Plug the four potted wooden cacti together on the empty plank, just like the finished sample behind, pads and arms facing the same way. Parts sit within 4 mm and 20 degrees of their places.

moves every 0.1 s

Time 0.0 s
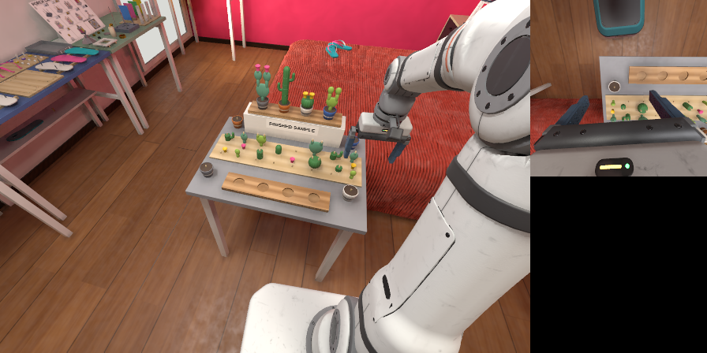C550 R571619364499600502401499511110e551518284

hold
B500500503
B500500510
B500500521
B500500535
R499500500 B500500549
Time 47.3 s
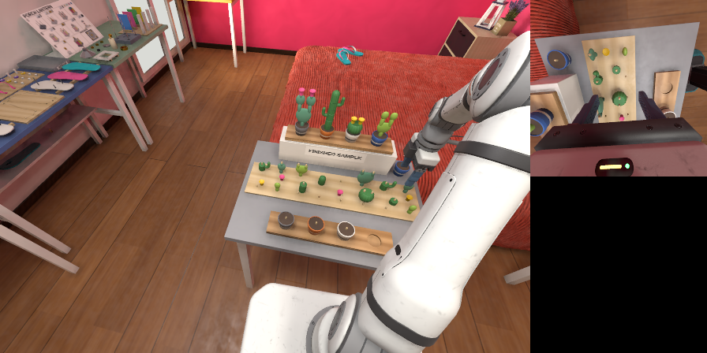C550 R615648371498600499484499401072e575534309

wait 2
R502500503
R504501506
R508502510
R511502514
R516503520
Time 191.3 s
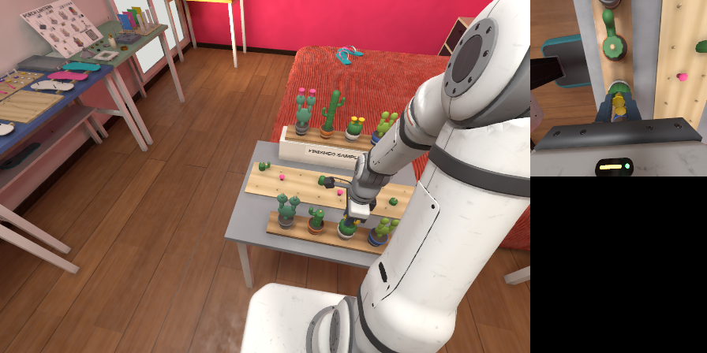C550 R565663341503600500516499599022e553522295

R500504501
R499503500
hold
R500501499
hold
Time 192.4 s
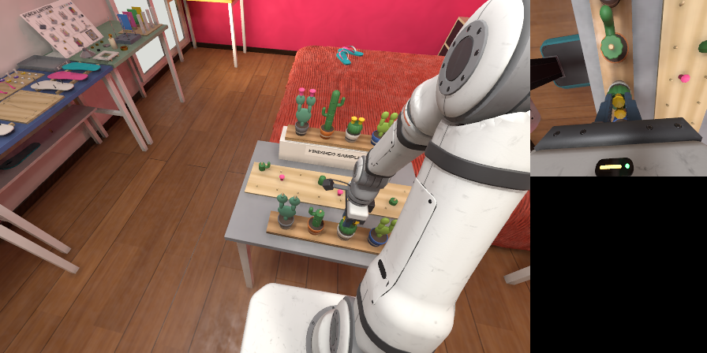C550 R565665341503600500516499599022e554523298

R500502500
R500502500
hold
hold
R500500500500500500515
hold
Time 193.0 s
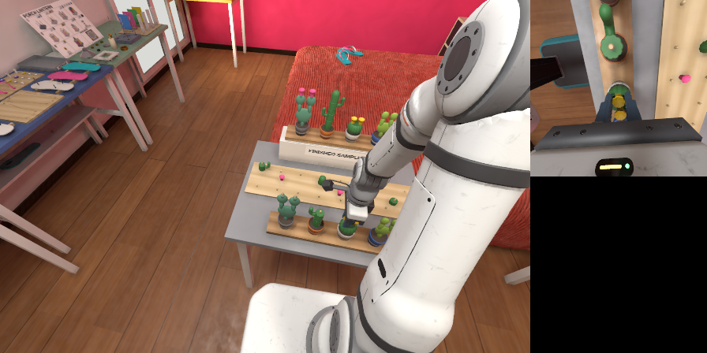C550 R565666341503600501516499599023e554524298

hold
hold
hold
hold
R500496500
R500492500
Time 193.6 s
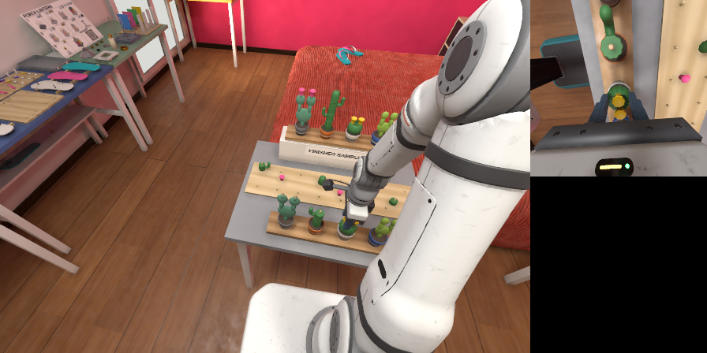C550 R565665341503600501516499599037e554523298

R501486501
R502482504
R506483512
R511487521500500500507
R517493532
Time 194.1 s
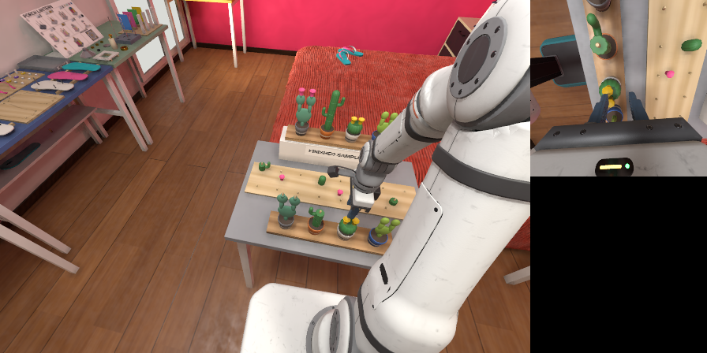C550 R568657348503600501516499599037e553522294

R521498538
R527502537
R532504533
R538506526
R542508520
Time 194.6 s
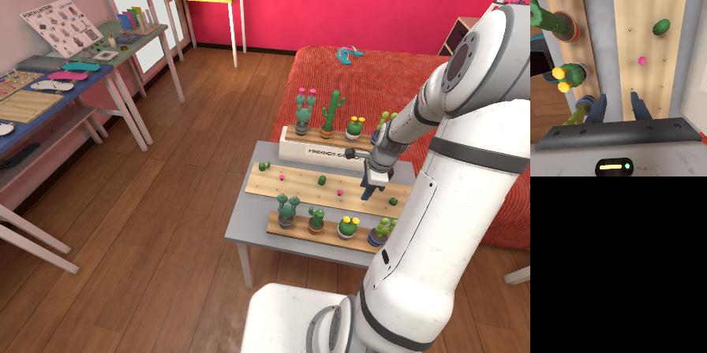C550 R585659365503600500516499599044e561528306

R545508515
R545507511
R546506509
R547507509
R547510510
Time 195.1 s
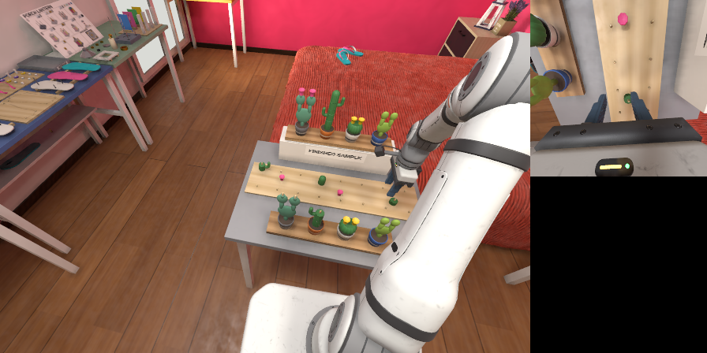C550 R610663371502600501516499599044e575536313

R544515509
R533524506
R521533504
R510537502
R503536499
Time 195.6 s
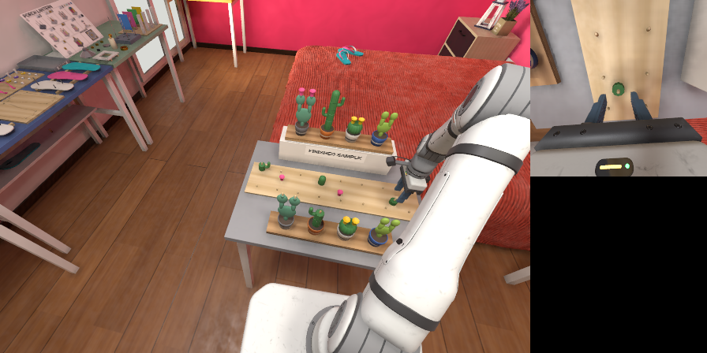C550 R623679374502600500516499599044e586548321

R500529499
R499522499
R499514500
R500508499
R500503500
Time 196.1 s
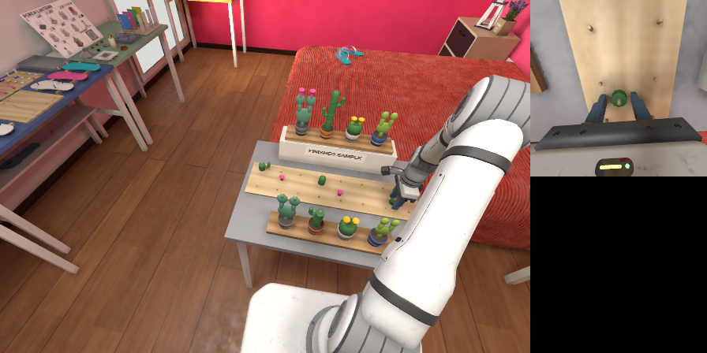C550 R623688373503600501516499599044e589555325

hold
hold
R500500500
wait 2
R499500500500500500492
hold
R499500501
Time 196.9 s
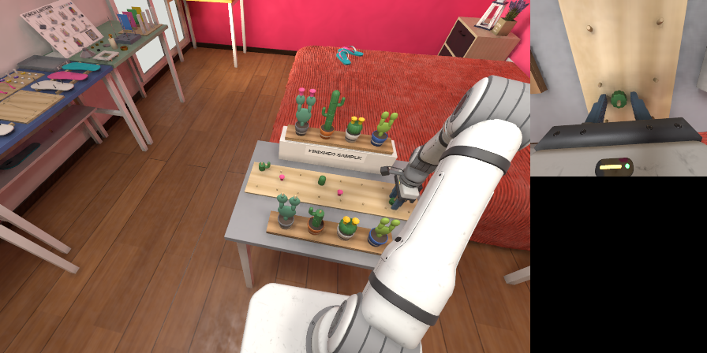C550 R622688374503600501516499599039e589555325

R499500500500500500492
hold
R500500500500500500492
hold
R500500500500500500492
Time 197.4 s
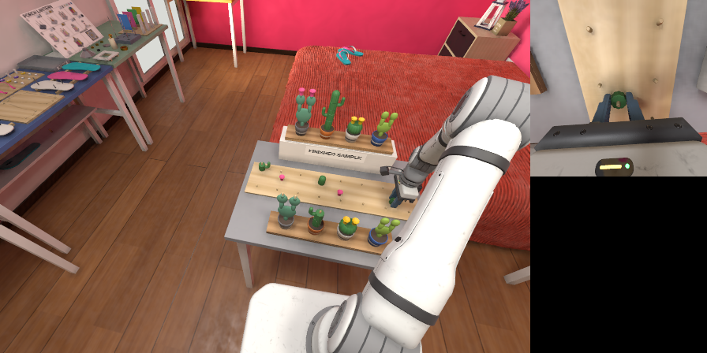C550 R622688374503600501516499599027e589555325

hold
R500500500500500500492
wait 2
R500498500
R500496500
R501494500
R501492500
R500488500
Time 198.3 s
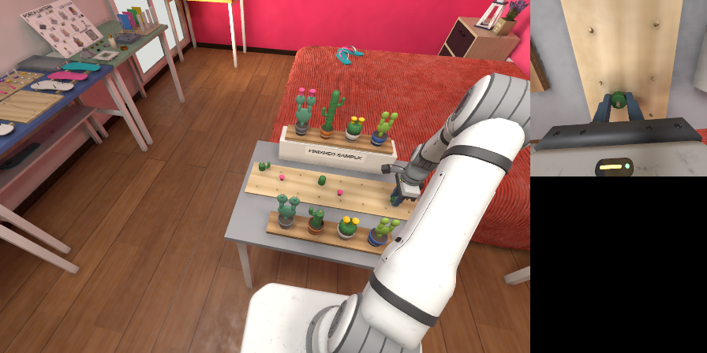C550 R622685374503600501516499599027e589554324

R499483500
R500476499
R500469498
R499462499
R498456501
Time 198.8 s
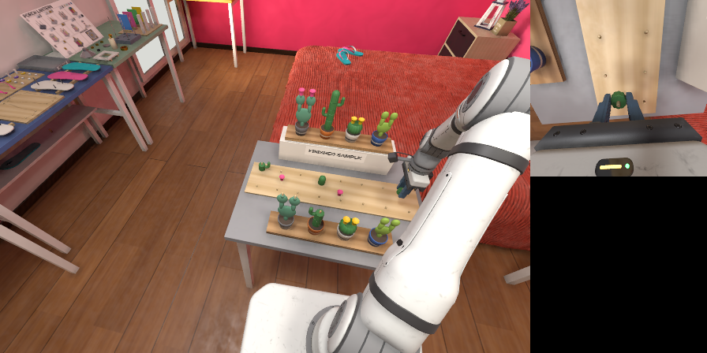C550 R622669374503600501516499599027e585545319

R499452502
R500452502
R495454499
R487458497
R473472495
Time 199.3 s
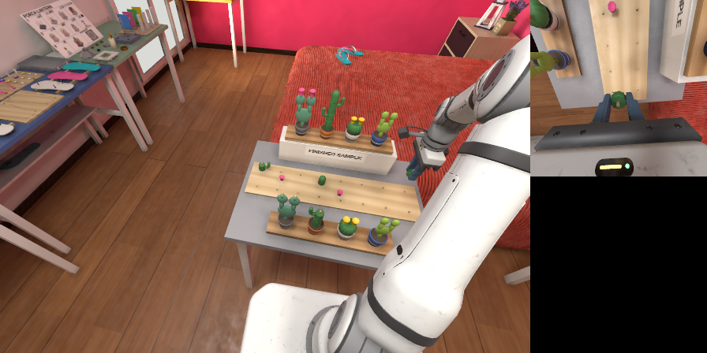C550 R618645373503600501516498599027e577534308

R461487495
R455497495
R454499494
R454499493
R455499493
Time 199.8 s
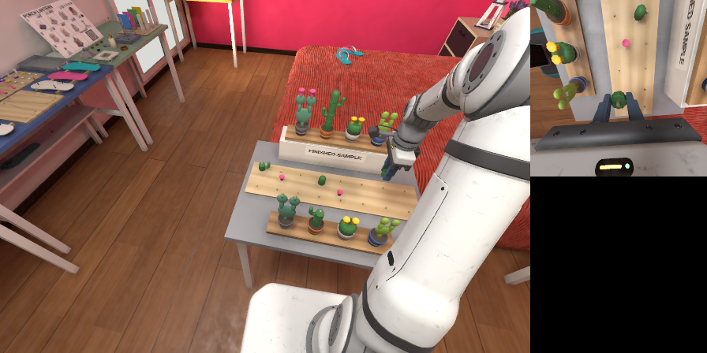C550 R597643371503600501516499599027e564527302

R454500494
R453501494
R451501494
R451500493
R452499490
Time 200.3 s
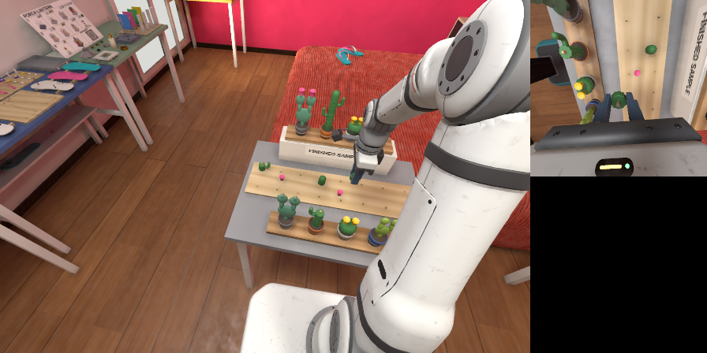C550 R569644367504600501516499599027e554523297

R455497486
R459497479
R464498473
R471498468
R477498467
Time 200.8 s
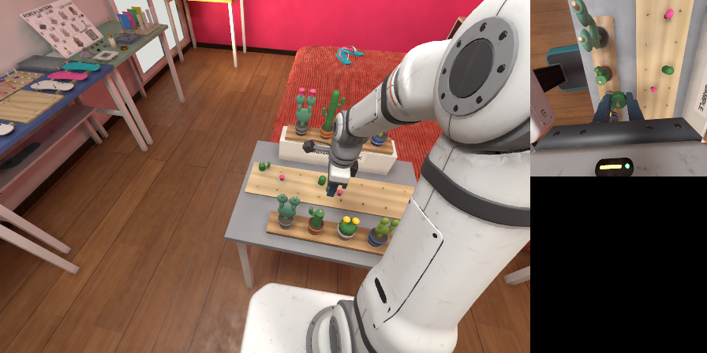C550 R549643353503600501516498599027e546519286

R483501472
R487505479
R492507489
R496506496
R499504499
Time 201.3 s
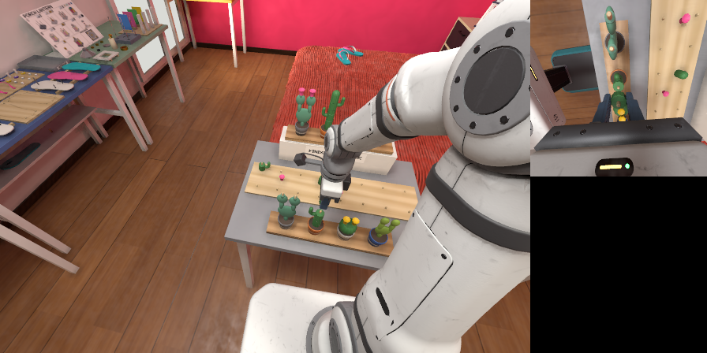C550 R544645346503600501516499599027e544517281

R500502500
R500501500
hold
hold
hold
R500505500
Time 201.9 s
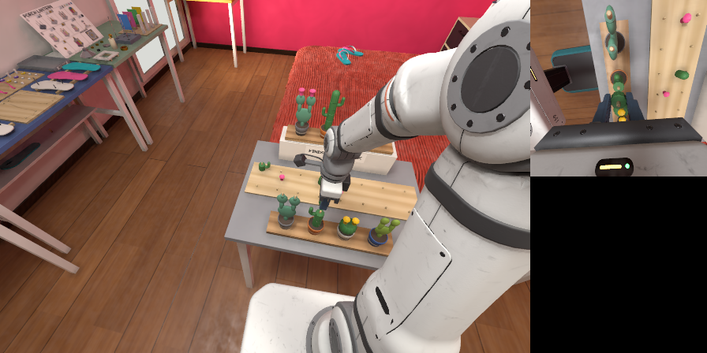C550 R544646346503600501516499599027e544518281

R499511500
R499516500
R499518500
R500516500
R500513499
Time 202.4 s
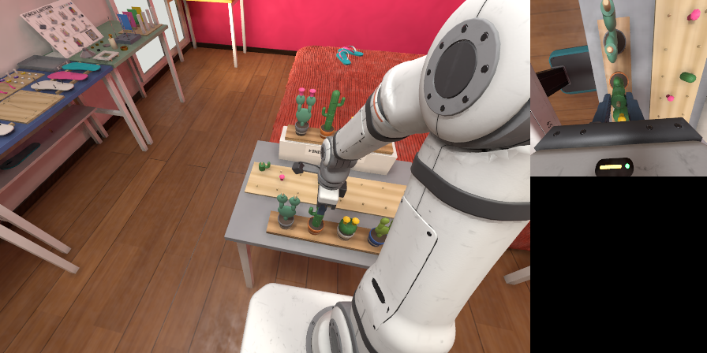C550 R544653346503600501516499599027e544520288

R501508499
R501505500
R500503500
R500502500
hold
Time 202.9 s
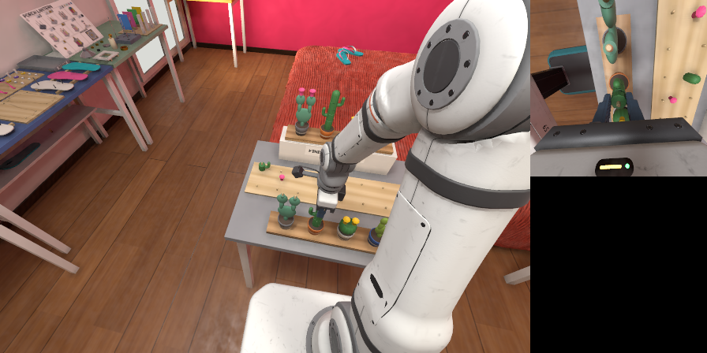C550 R544656345503600501516499599027e544520291

hold
R500500501
hold
hold
hold
hold
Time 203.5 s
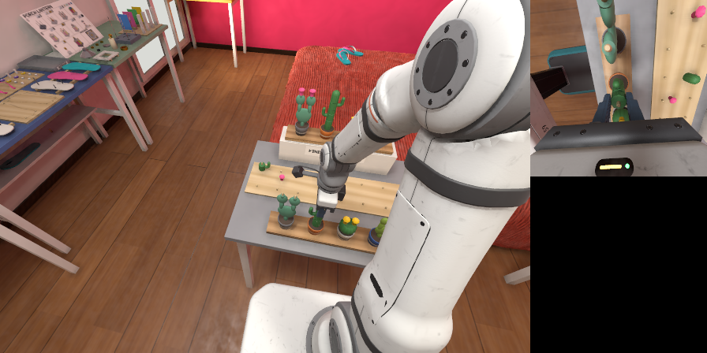C550 R544657346503600501516499599027e544520291

hold
R500501500
R501502500
R501503500
R500503500
R500502499
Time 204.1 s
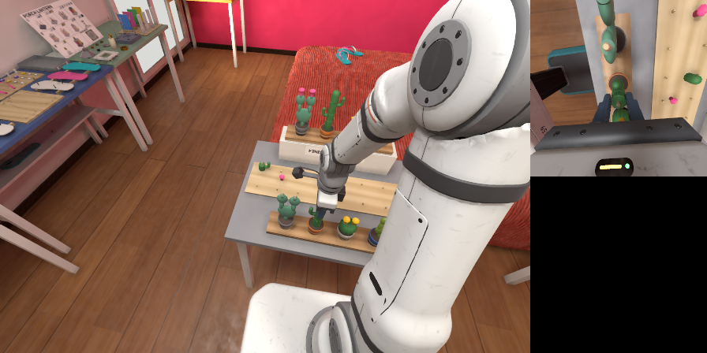C550 R544658346503600501516499599027e544521293

hold
hold
R500500500
hold
hold
R500500500500500500516
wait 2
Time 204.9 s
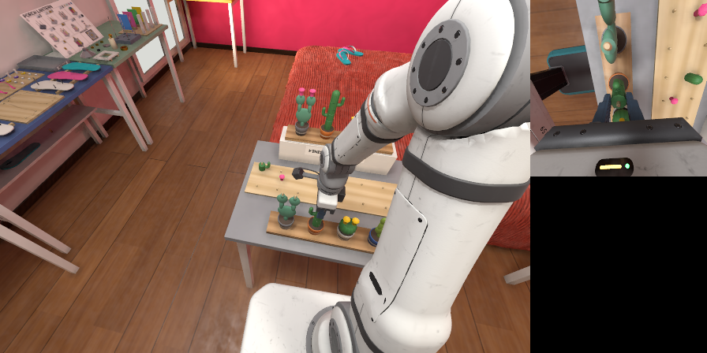C550 R544658346503600501516499599027e544521293

hold
hold
hold
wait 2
R500497500
R500492499
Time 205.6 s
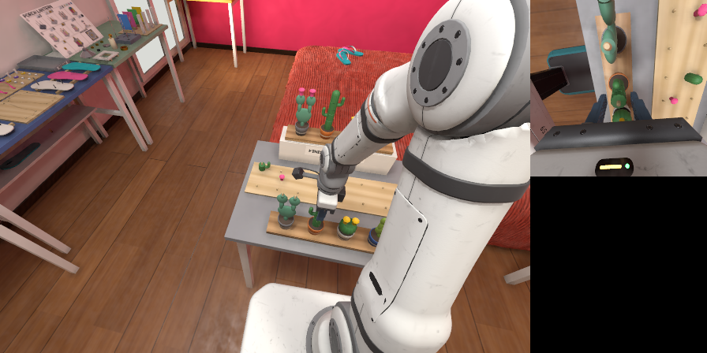C550 R544658346503600501516499599043e544521292

R500486499
R500481502
R500478511
R499480520
R498489532
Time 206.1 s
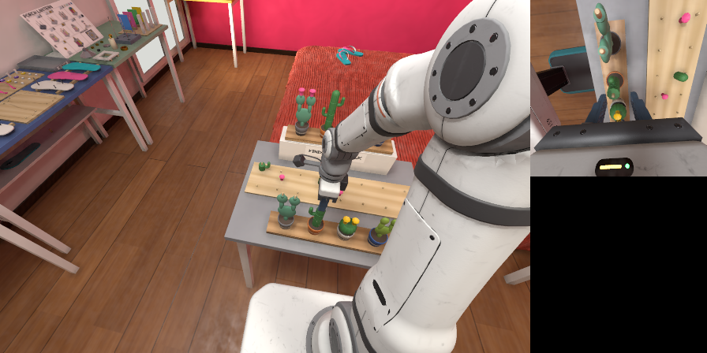C550 R544648350503600501516499599043e544519287

R497498541
R494503546
R489505547
R481507544
R475509541
